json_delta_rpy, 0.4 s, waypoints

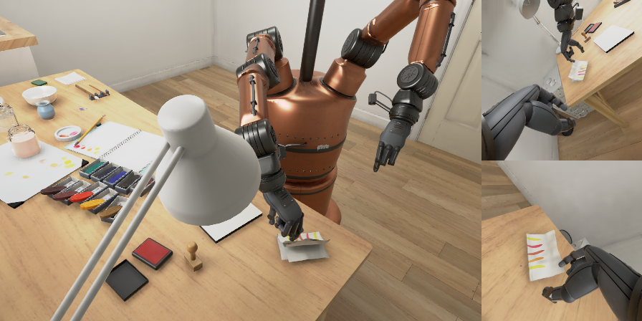R 703 -173 58, -7 -7 -99, 72 69 -10, 30, tips 13 9 104, 13 66 105, 5 37 62, -8 33 55. L 558 72 134, 4 -8 -100, -86 50 -8, 9, tips 12 -24 105, 13 -55 106, 5 -36 62, -8 -34 55. Camera 1192 -293 594, -81 3 -58, 2 100 3

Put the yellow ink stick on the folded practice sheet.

{"right": {"position": {"x": -8.1, "y": -24.4, "z": 36.7}, "rotation": {"roll": 2.8, "pitch": -2.6, "yaw": -11.0}, "grip": 0.30, "thumb": {"thumb_x": -0.1, "thumb_y": 5.1, "thumb_z": 0.1}, "index": {"index_x": 0.0, "index_y": -5.3, "index_z": -0.4}, "middle": {"middle_x": 0.0, "middle_y": 0.0, "middle_z": 0.1}, "ring": {"ring_x": 0.0, "ring_y": 0.0, "ring_z": 0.1}}, "left": {"position": {"x": 0.0, "y": -0.1, "z": 0.2}, "thumb": {"thumb_x": 0.2, "thumb_y": 0.0, "thumb_z": 0.0}, "index": {"index_x": -0.2, "index_y": 0.9, "index_z": -0.6}, "middle": {"middle_x": -0.1, "middle_y": -0.1, "middle_z": 0.2}, "ring": {"ring_x": 0.0, "ring_y": 0.0, "ring_z": -0.5}}}
